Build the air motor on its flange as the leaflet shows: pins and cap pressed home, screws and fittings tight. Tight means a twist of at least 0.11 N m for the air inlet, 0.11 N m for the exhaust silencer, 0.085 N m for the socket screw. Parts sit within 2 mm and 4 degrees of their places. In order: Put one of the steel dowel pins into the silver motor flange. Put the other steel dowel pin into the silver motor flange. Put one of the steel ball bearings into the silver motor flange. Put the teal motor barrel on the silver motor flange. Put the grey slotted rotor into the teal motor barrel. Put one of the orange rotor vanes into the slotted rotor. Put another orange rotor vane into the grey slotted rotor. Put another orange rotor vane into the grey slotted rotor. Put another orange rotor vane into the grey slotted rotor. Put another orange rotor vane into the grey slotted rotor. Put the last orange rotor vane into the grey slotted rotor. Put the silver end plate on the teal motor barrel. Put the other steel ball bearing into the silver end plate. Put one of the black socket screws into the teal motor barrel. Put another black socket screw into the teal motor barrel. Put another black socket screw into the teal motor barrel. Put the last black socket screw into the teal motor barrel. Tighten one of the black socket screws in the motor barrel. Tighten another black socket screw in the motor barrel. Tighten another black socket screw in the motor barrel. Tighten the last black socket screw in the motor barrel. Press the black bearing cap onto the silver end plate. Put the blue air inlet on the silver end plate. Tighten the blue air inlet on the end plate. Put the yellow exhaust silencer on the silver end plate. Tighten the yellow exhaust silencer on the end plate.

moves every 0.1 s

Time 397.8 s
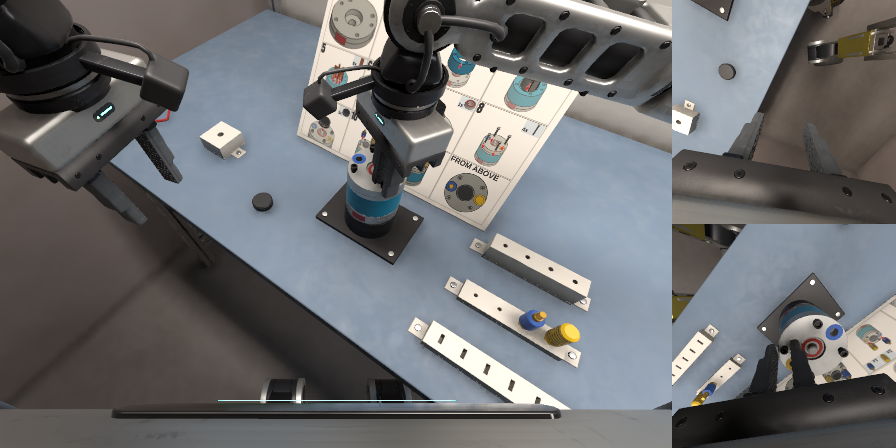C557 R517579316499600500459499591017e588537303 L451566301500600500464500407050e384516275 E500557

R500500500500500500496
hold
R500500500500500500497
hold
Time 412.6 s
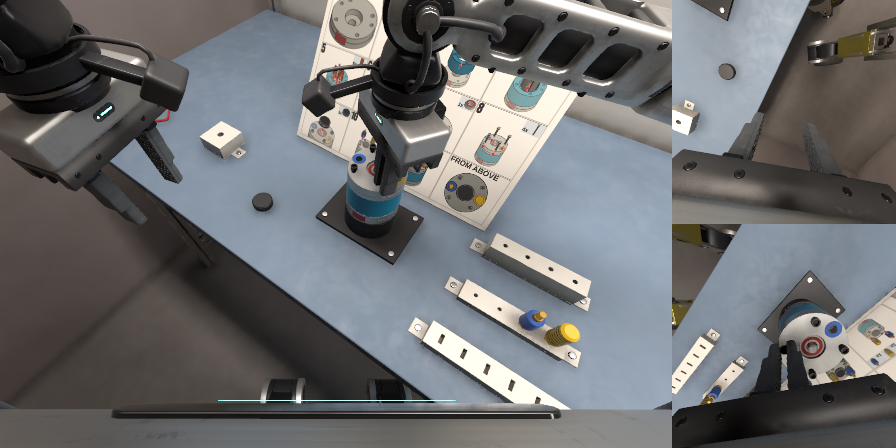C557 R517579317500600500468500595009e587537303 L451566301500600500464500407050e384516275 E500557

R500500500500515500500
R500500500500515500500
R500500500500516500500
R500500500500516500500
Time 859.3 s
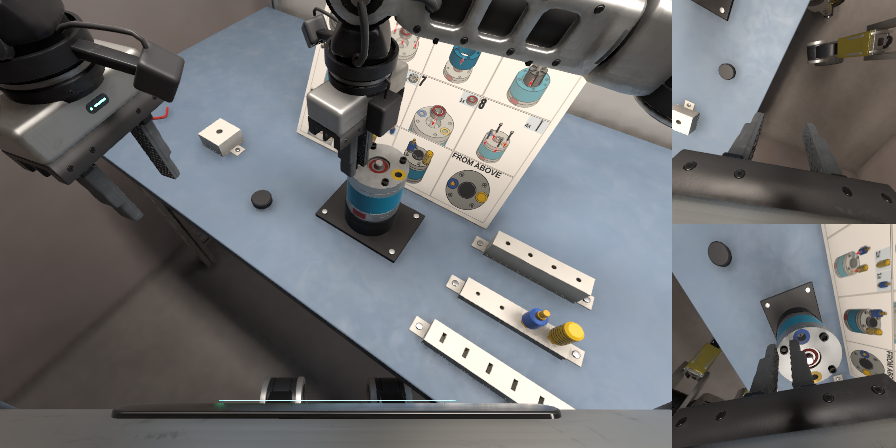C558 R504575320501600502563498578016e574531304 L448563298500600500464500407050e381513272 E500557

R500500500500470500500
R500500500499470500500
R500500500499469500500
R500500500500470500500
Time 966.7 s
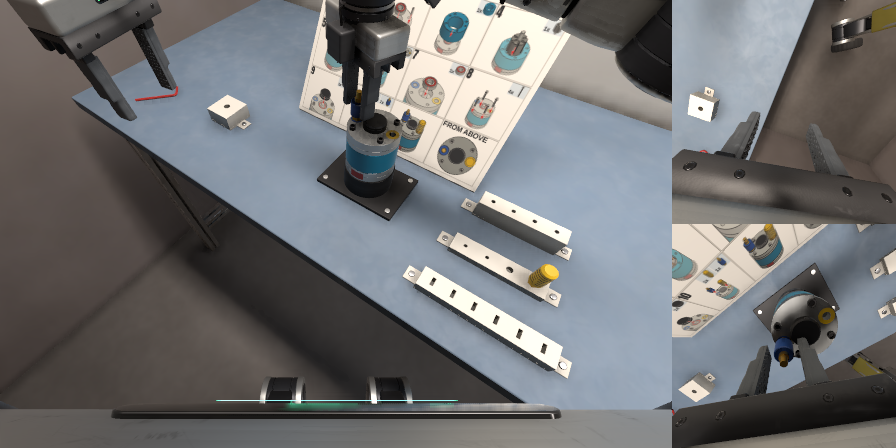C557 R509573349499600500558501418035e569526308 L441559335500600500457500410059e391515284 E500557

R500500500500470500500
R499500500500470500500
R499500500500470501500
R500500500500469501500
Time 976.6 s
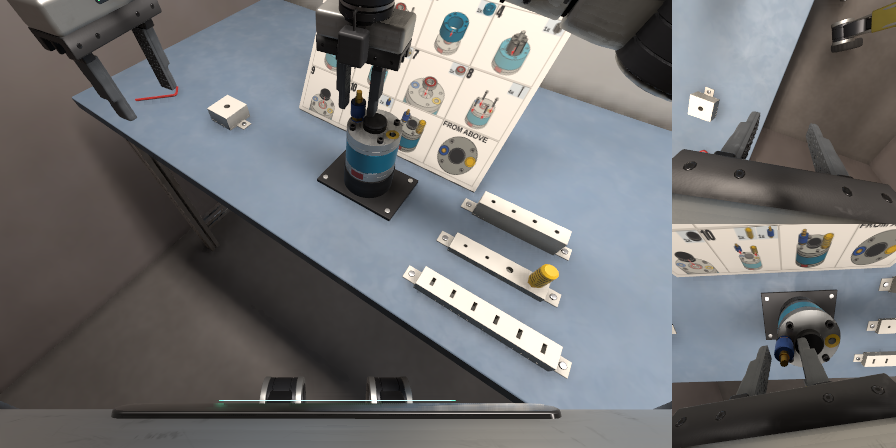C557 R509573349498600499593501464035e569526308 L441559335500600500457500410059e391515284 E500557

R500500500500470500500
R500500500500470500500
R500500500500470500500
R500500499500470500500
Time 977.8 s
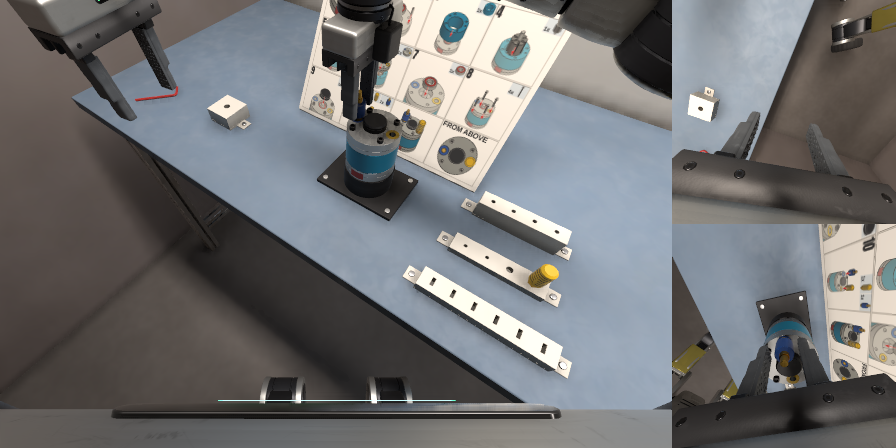C557 R509573349500600498552501585035e568525308 L441559335500600500457500410059e391515284 E500557

R500500500500470500500
R500500500500470500500
R500500500500476500500
hold
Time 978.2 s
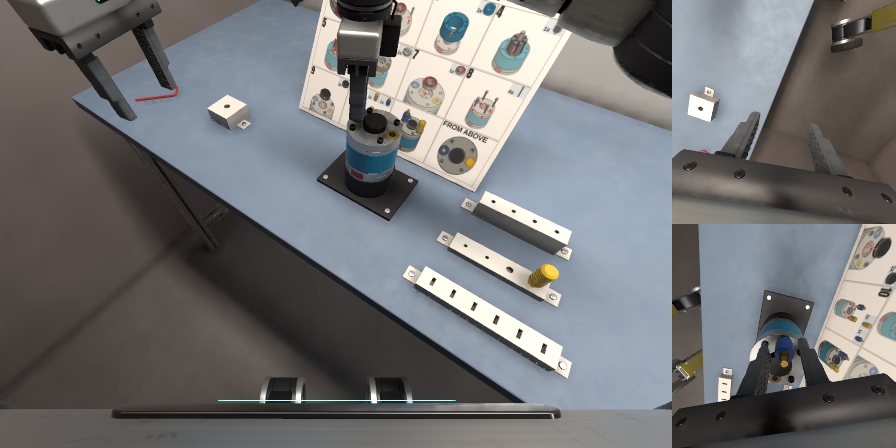C557 R509573349501600499512501599035e568525308 L441559335500600500456500410059e391515284 E500557

hold
R501500500500500500500
hold
hold
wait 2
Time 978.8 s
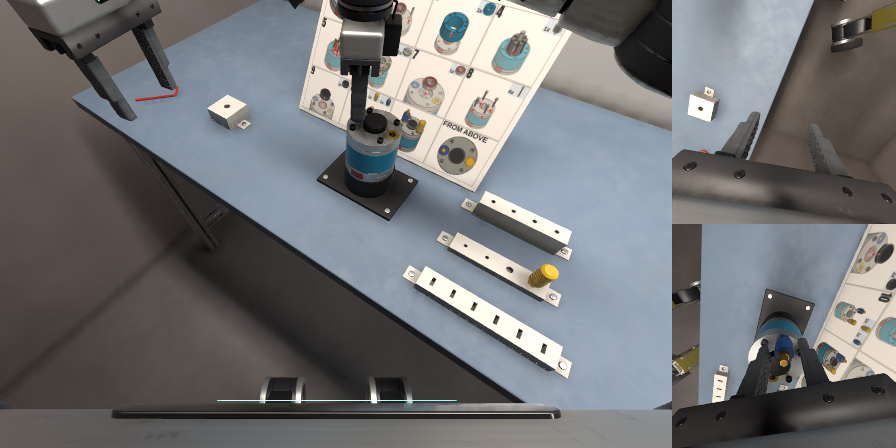C557 R510573349501600499510501599035e568525308 L441559335500600500457500410059e391515284 E500557

R500500500500500500495
hold
R500500500500500500495
hold
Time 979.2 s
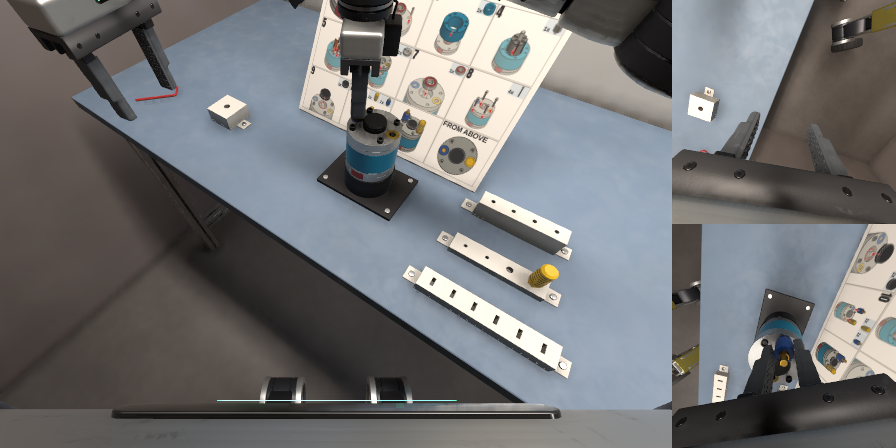C557 R510573349501600499510501599025e568525308 L441559335500600500457500410059e391515284 E500557

R500500500500500500495
hold
R500500500500500500495
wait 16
R500500500500509500500
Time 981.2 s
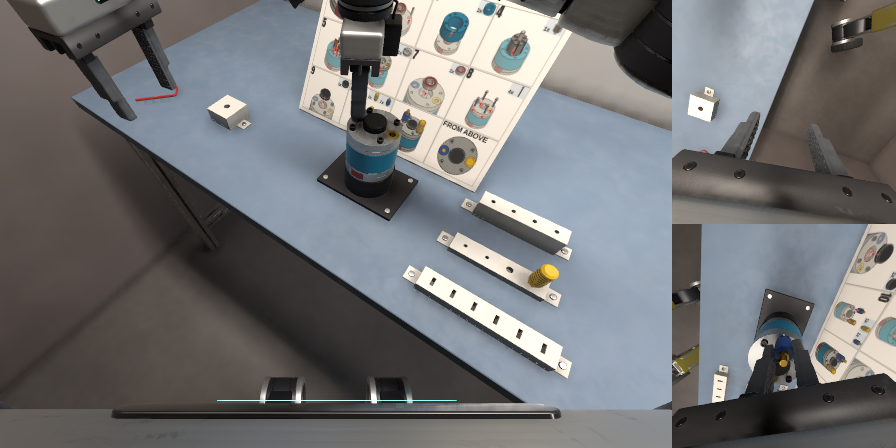C557 R510573349501600499512501599022e568525308 L441559335500600500457500410059e391515284 E500557

R500500500500525500500
R500500500500536500500
R499500500500539500500
R499500500500539500500
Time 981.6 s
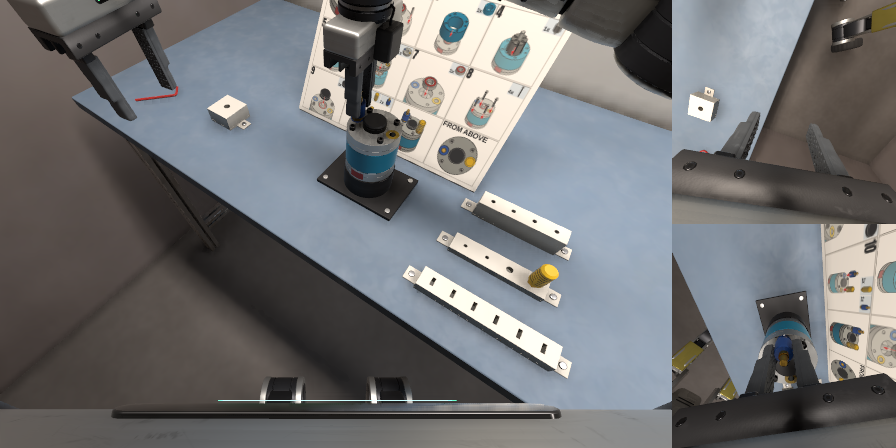C557 R509573349500600498561501580022e568525308 L441559335500600500456500410059e391515284 E500557

R499500500500539500500
R500500500500539500500
R500500500500539500500
R500500500500539500500
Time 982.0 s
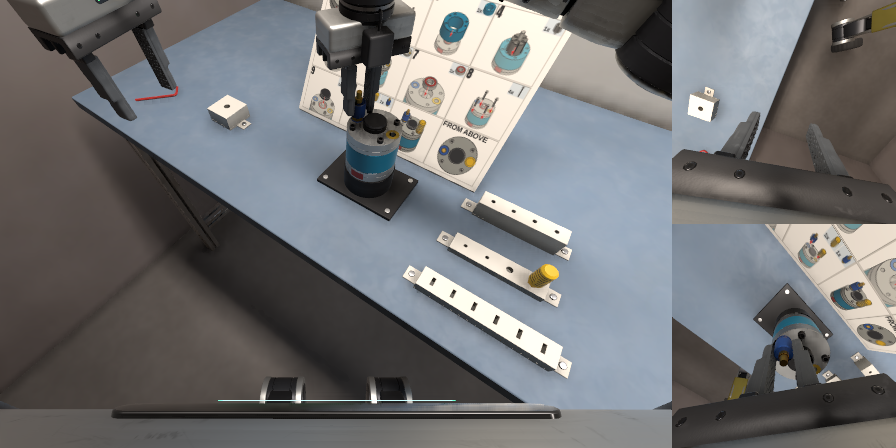C557 R509573348499600499595501532022e569526308 L441559335500600500457500410059e391515284 E500557

R499500500500539500500
R499500500500540500500
R500500500500540500500
R500500500500539500500
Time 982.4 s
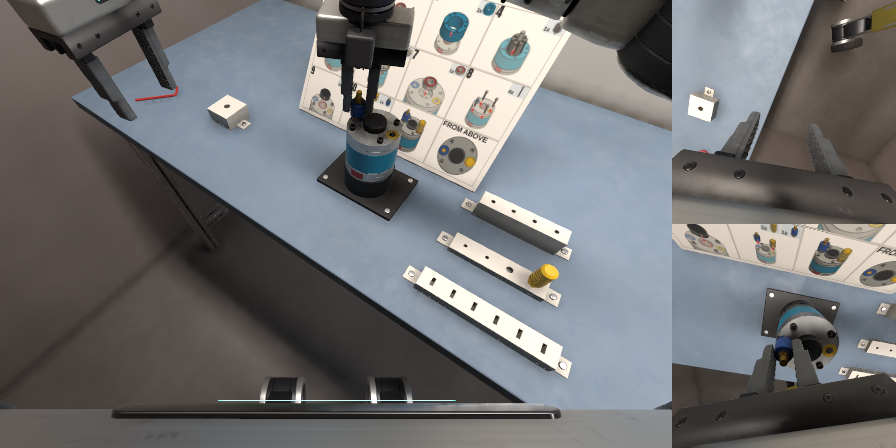C557 R509573348498600499596501473022e569526308 L441559335500600500457500410059e391515284 E500557

R500500500500539500500
R500500500500539500500
R500500500500539500500
R500500500500540500500
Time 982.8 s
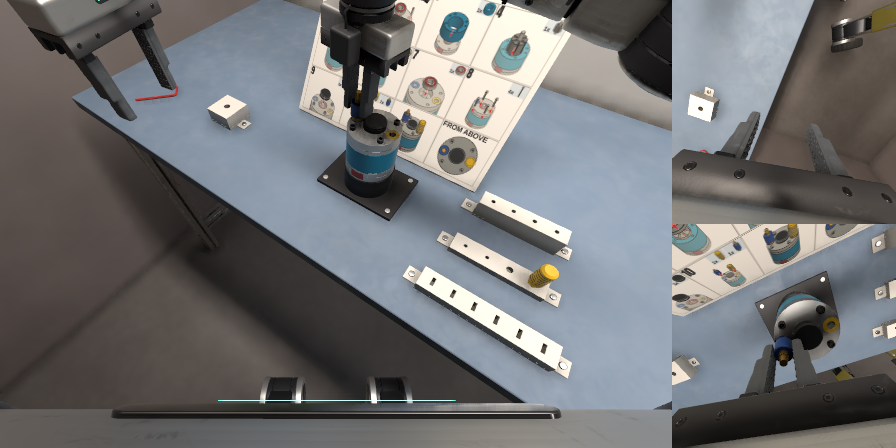C557 R509573348498600500564501424022e570526308 L441559335500600500457500410059e391515284 E500557

R500500500499540500500
R500500500499539500500
R500500500500539500500
R500500500500539500500
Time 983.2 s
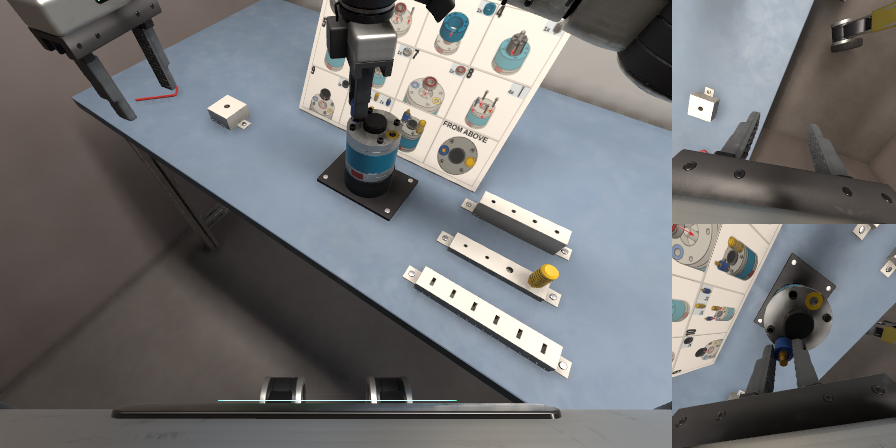C557 R509573349499600501510501401022e569526308 L441559335500600500456500410059e391515284 E500557

R500500500500530500500
R500500500500515500500
hold
hold
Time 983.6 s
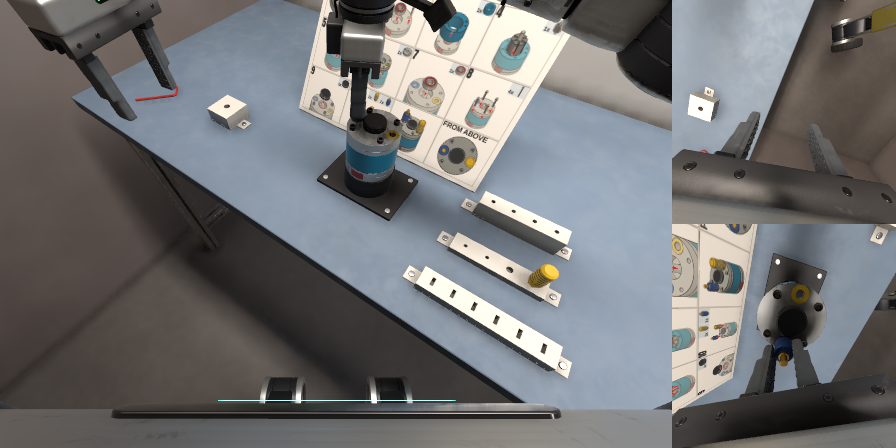C557 R509573349499600501489501401022e569526308 L441559335500600500457500410059e391515284 E500557

R500500500500500500514
R500500500500500500513
hold
hold
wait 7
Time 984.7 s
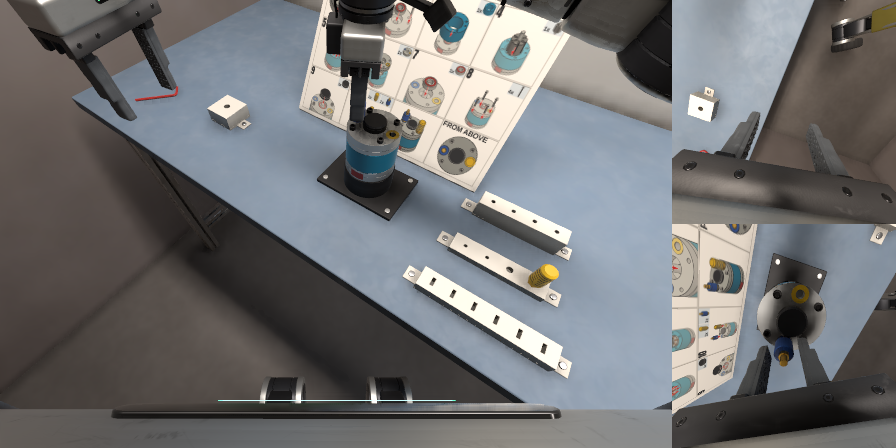C557 R509573349499600501489501401035e569526308 L441559335500600500456500410059e391515284 E500557

R500500500500493500500
R500500500500481500500
R500500500500472500500
R500500500500470500500
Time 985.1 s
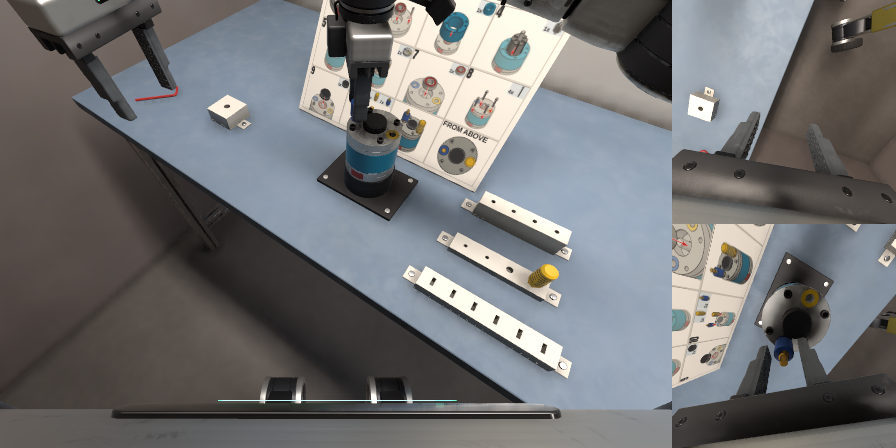C557 R509573349499600501515501401035e569526308 L441559335500600500457500410059e391515284 E500557

R500500500500470500500
R500500500500469500500
R500500500500469500500
R500500500500470500500
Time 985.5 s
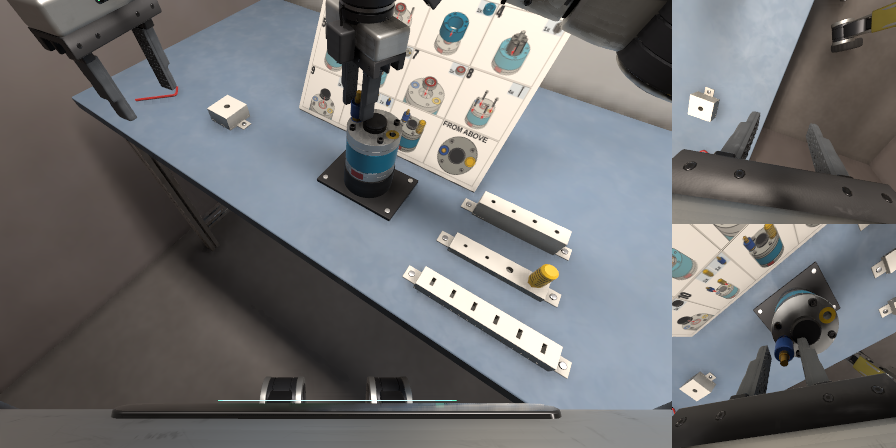C557 R509573349498600500558501418035e569526308 L441559335500600500457500410059e391515284 E500557

R500500500500470500500
R501500500500470500500
R501500500500470500500
R501500500500469500500
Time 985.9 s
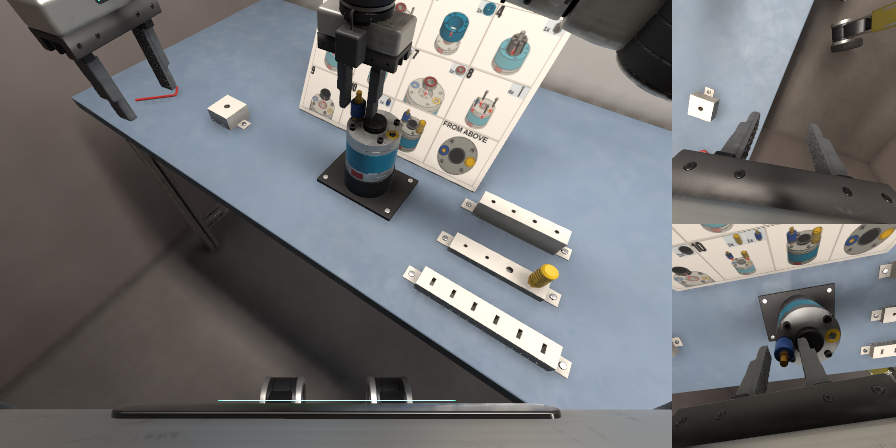C557 R509573349498600499588501452035e569526308 L441559335500600500456500410059e391515284 E500557

R500500500500469500500
R500500500500470501500
R500500500500470501500
R500500499500470500500
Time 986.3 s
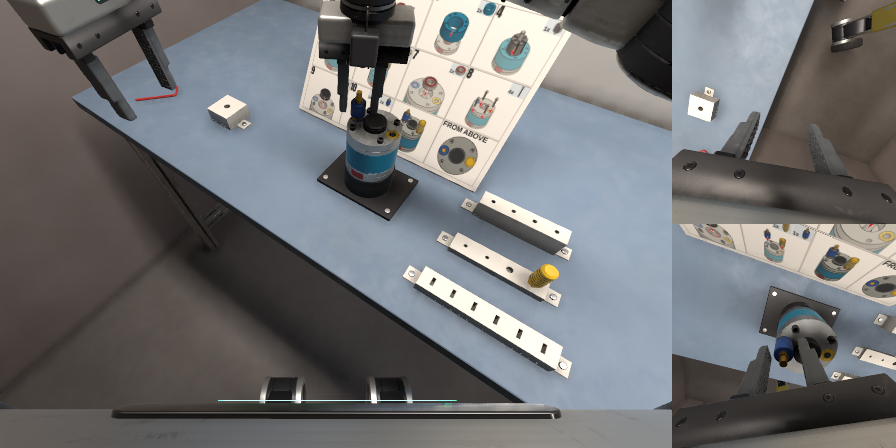C557 R510573349498600498600502497035e569526308 L441559335500600500456500410059e391515284 E500557

R499500499500469500500
R500500500500469500500
R500500500500470500500
R500500500501470500500
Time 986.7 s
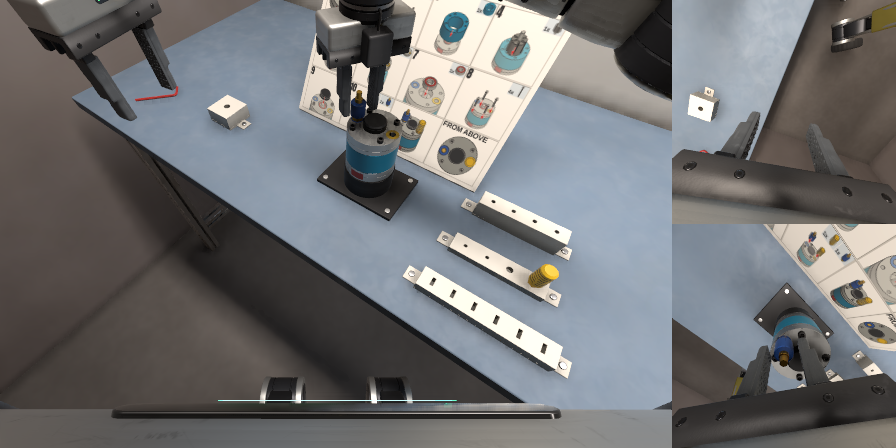C557 R509573348499600498591502542035e568526308 L441559335500600500456500410059e391515284 E500557

R500500500501470500500
R500500500500470500500
R500500500500469500500
R500500500500469500500
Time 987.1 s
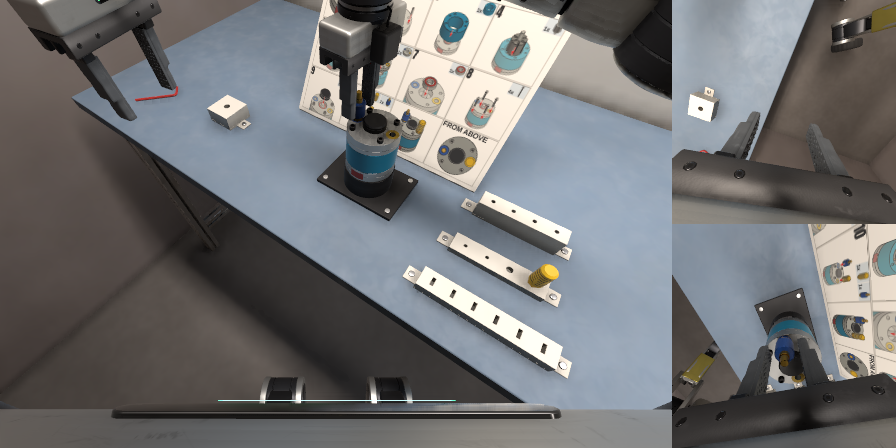C557 R509573348500600498562501578035e568525308 L441559335500600500457500410059e391515284 E500557

R500500500500470500500
R500500500500470500500
R500500500500469500500
R500500500500476500500
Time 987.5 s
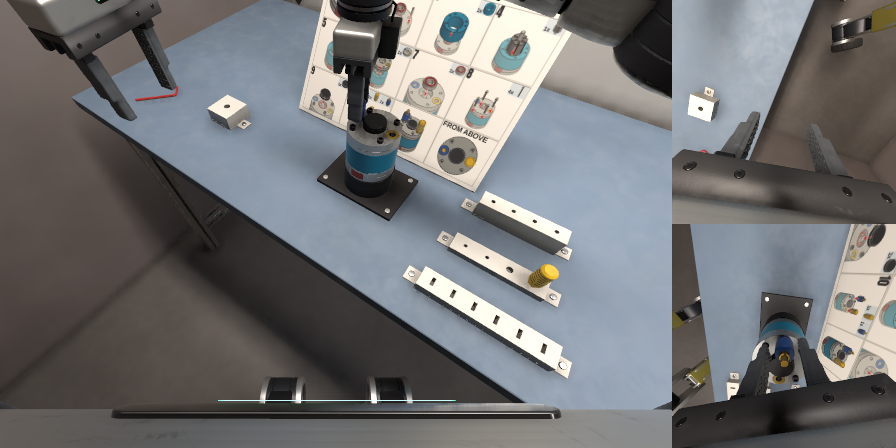C557 R509573348501600498520501598035e568525308 L441559335500600500456500410059e391515284 E500557

R500500500500489500500
hold
hold
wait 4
R500500500500500500495
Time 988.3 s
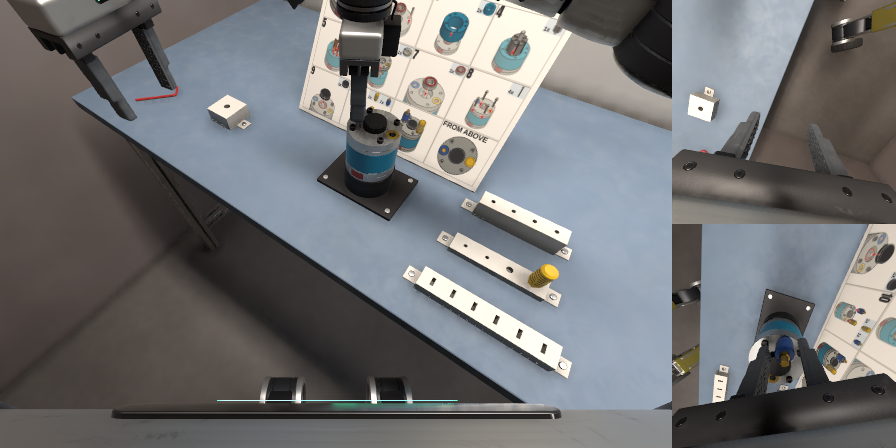C557 R509573348501600498510501599035e568525308 L441559335500600500456500410059e391515284 E500557

hold
R500500500500500500495
hold
R500500500500500500495
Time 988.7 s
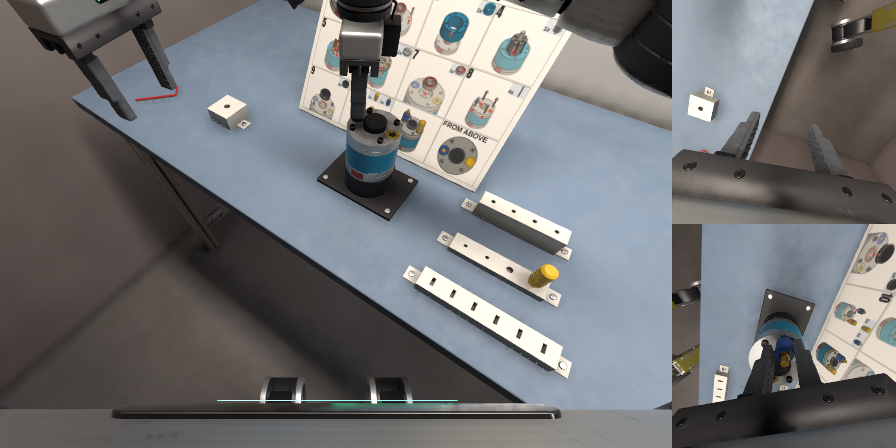C557 R509573348501600498510501599025e568525308 L441559335500600500456500410059e391515284 E500557

hold
R500500500500500500495
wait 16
R500500500500509500500
R500500500500525500500
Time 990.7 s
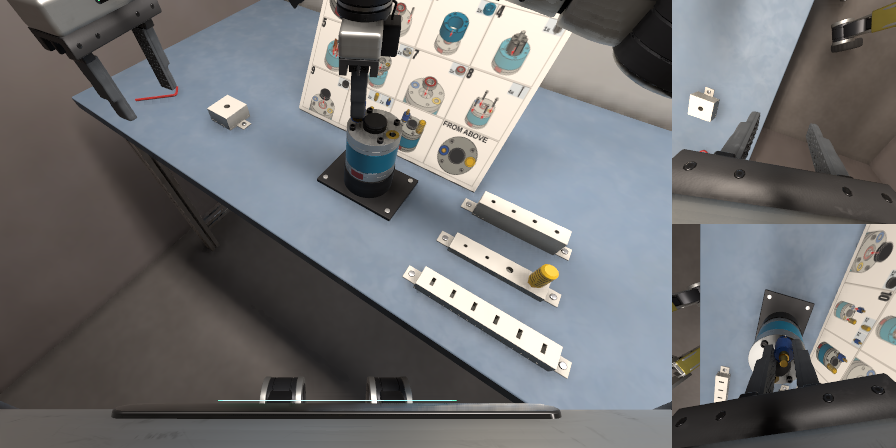C557 R509573349501600499516501599022e568525308 L441559335500600500457500410059e391515284 E500557

R500500500499536500500
R500500500499533500500
R500500500500523500500
R500500500500516500500
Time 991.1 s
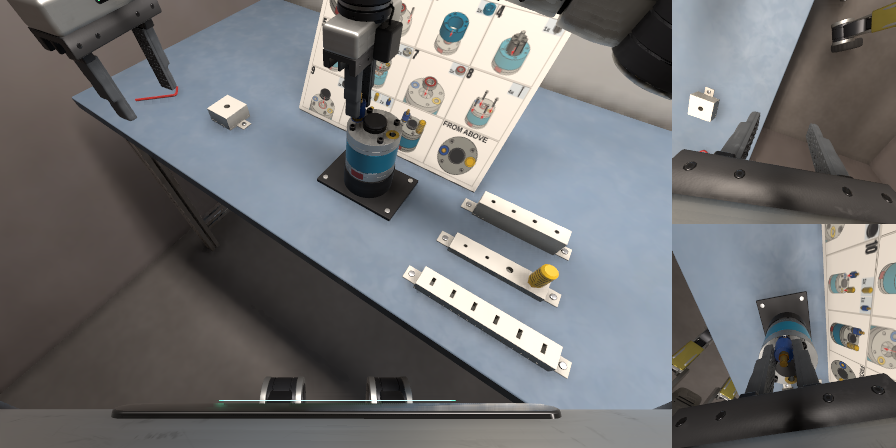C557 R509573349500600498557502582022e568525308 L441559335500600500457500410059e391515284 E500557

R500500500500498500500
hold
hold
hold
hold
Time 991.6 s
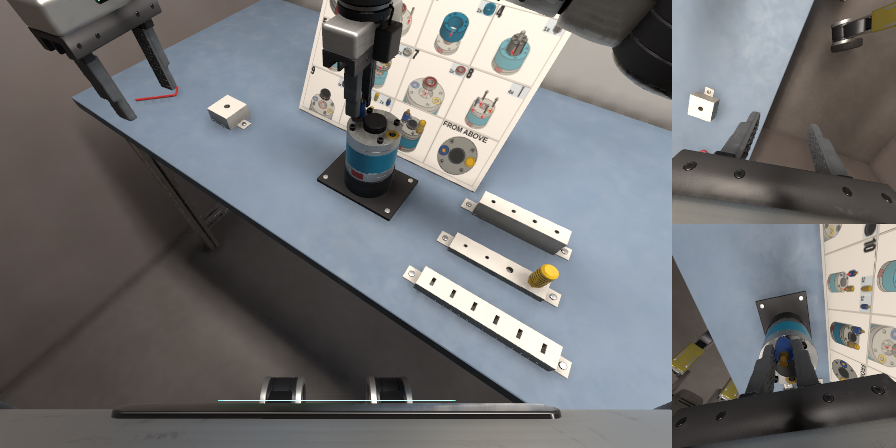C557 R509573349500600498556501583022e568525308 L441559335500600500457500410059e391515284 E500557

R500500500500500500515
R500500500500500500513
hold
hold
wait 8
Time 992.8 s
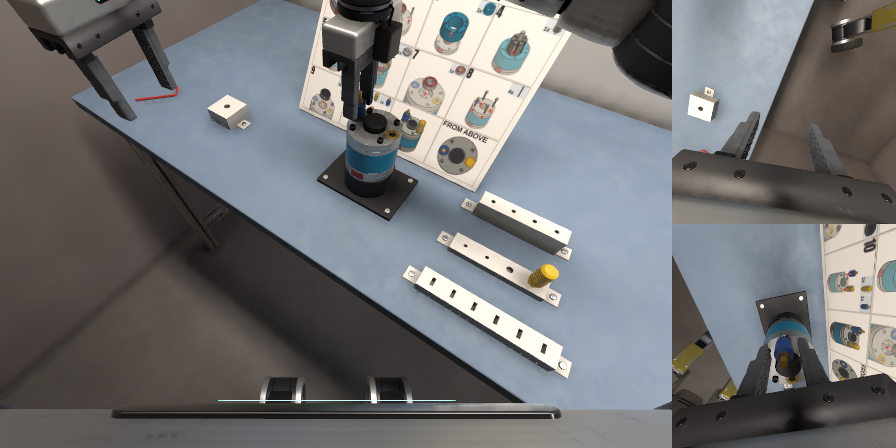C557 R509573349500600498556501583035e568525308 L441559335500600500456500410059e391515284 E500557

R500500500500499500500
hold
R500500500500499500500
hold
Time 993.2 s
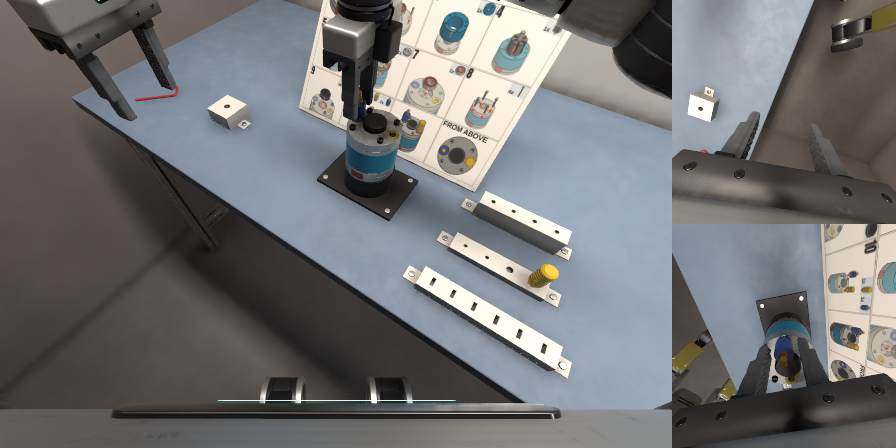C557 R509573349500600498555501584035e568525308 L441559335500600500457500410059e391515284 E500557

hold
hold
R500500499
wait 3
R500500500500500500495
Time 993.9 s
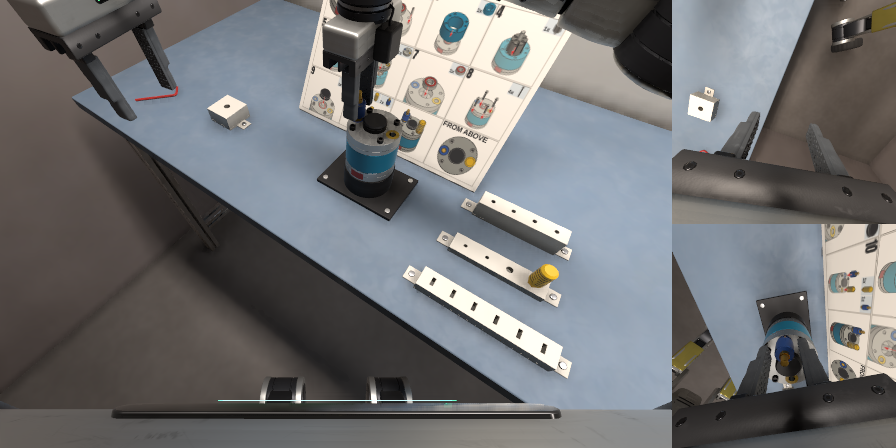C557 R509573348500600498555501584035e568525308 L441559335500600500457500410059e391515284 E500557

hold
R500500500500500500495
hold
R500500500500500500495
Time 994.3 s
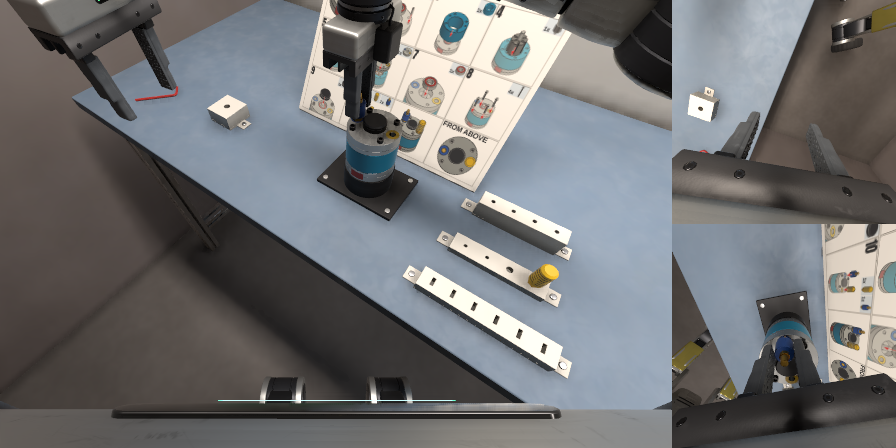C557 R509573348500600498555501584025e568525308 L441559335500600500457500410059e391515284 E500557

hold
R500500500500500500495
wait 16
R500500500500502500500
R500500500500506500500
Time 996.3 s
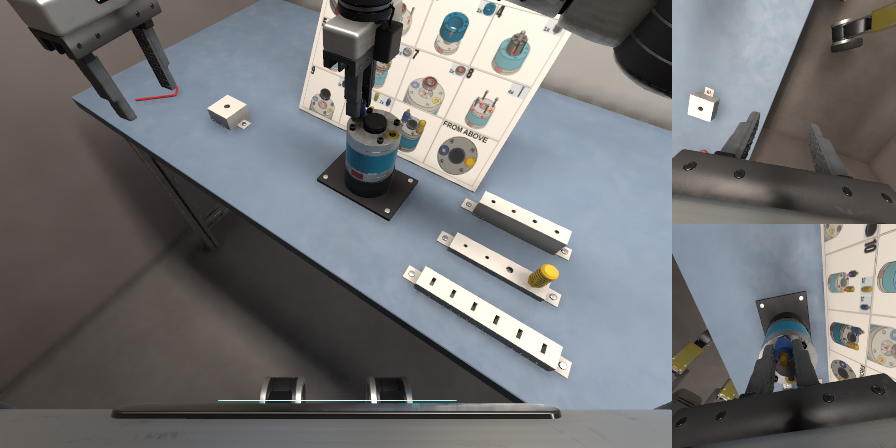C557 R509573349500600498555501583022e568525308 L441559335500600500457500410059e391515284 E500557

R500500499500510500500
R500500499500510500500
R500500500500499500500
hold
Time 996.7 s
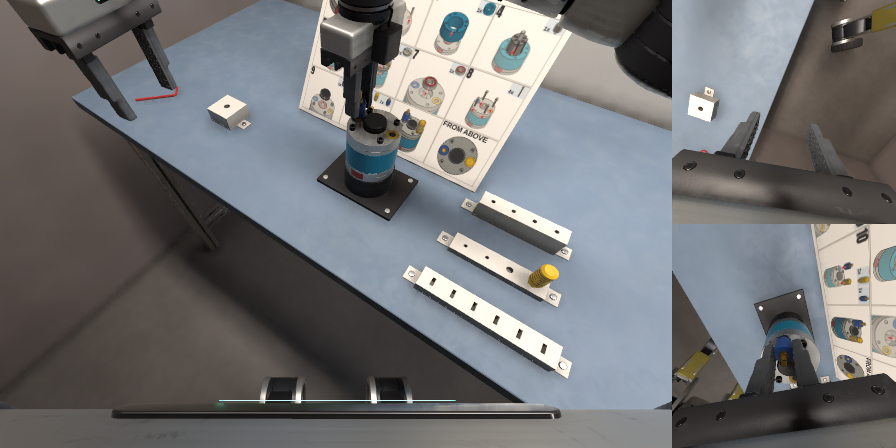C557 R509573348500600499562501579022e568525308 L441559335500600500457500410059e391515284 E500557

hold
R500500500500499500500
hold
R500500500500499500514
R500500500500499500513
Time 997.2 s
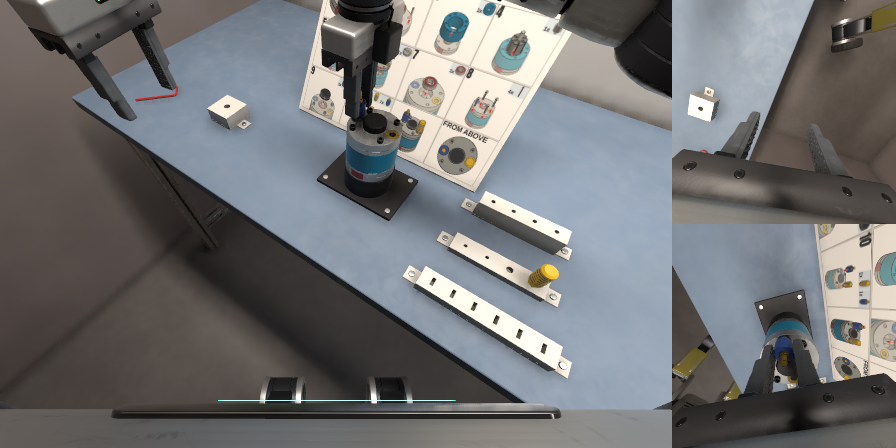C557 R510573349500600499560501580036e568525308 L441559335500600500456500410059e391515284 E500557

hold
R500500500500500500500
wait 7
R500497500500500500492
R500492500
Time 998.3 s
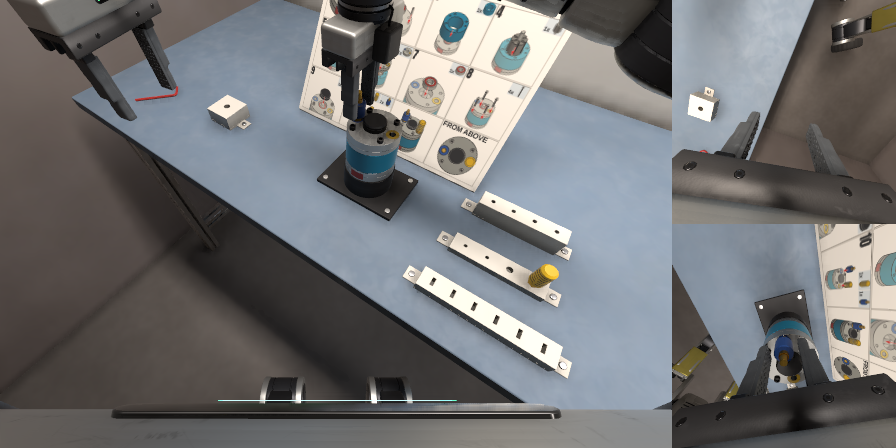C557 R510572349501600499560501580035e568525308 L441559335500600500457500410059e391515284 E500557

R499486500
R500481500501500501509
R505477496
R513478489
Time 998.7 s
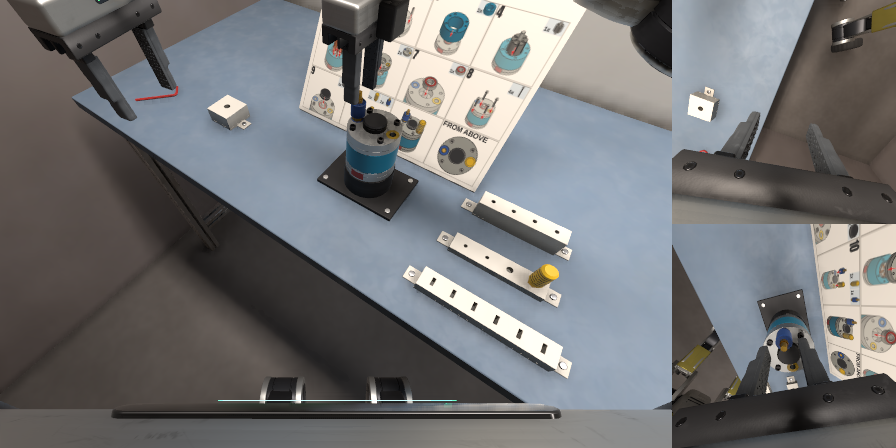C557 R510564348500600499560501580036e569521308 L441559335500600500457500410059e391515284 E500557

R523486479
R530497471500499500500
R534503470
R535504471500499500504
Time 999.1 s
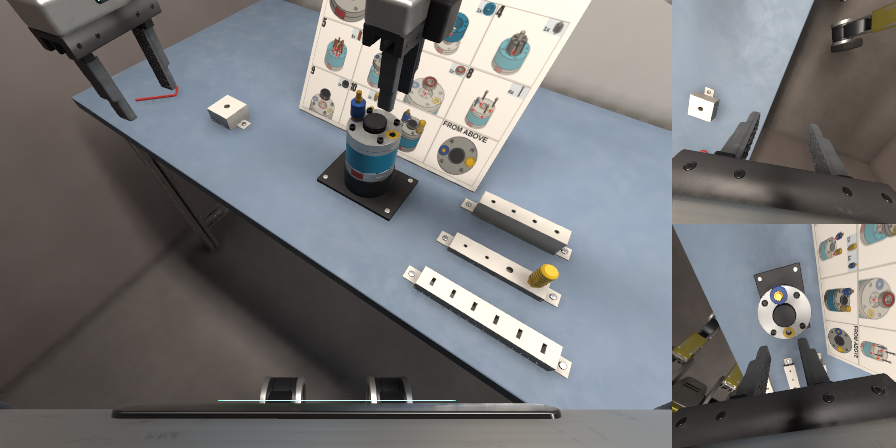C557 R522561337499600501559500581036e585521303 L441559335500600500456500410059e391515284 E500557

R535508472
R534511472
R534513473499500500497
R533515474
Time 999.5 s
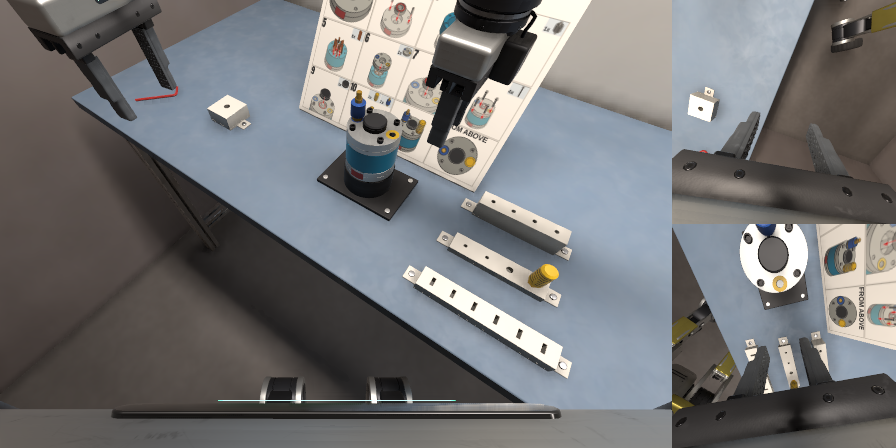C557 R537565325499600501559500581037e602524294 L441559335500600500457500410059e391515284 E500557

R532515475
R531516474
R530516474
R531517474
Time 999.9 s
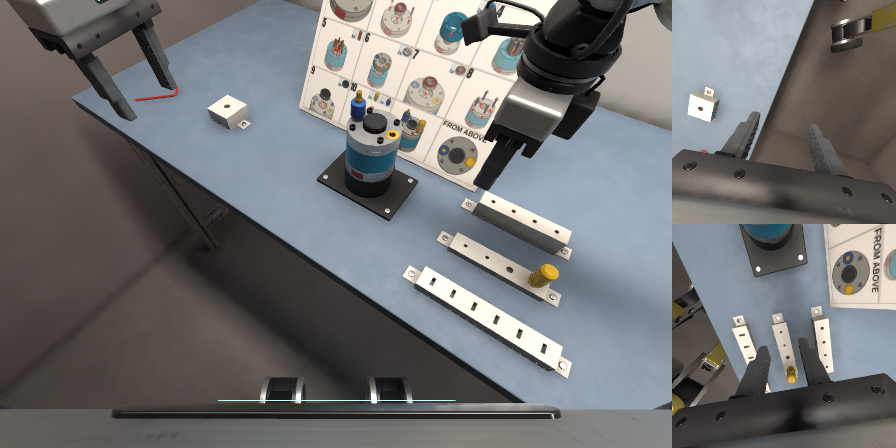C557 R551572313499600501559500581037e615528281 L441559335500600500457500410059e391515284 E500557

R531517473
R531516472
R530515471
R529516471
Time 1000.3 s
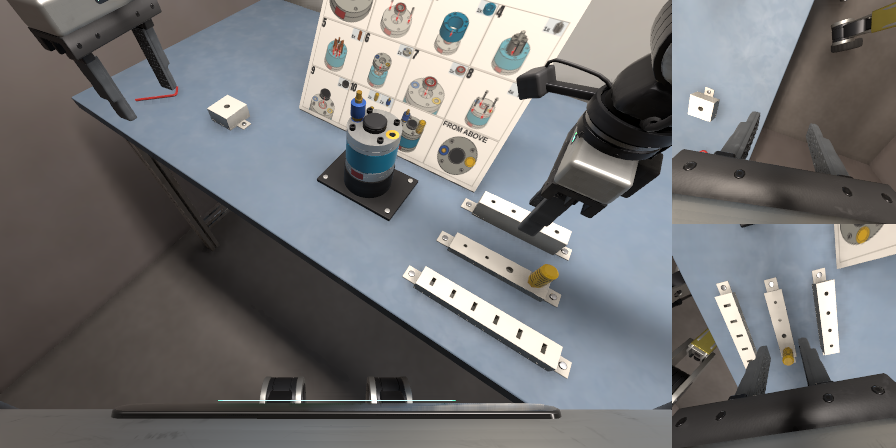C557 R565580301499600500559500581037e626529262 L441559335500600500457500410059e391515284 E500557

R526518474
R522520480
R514521488
R507520495
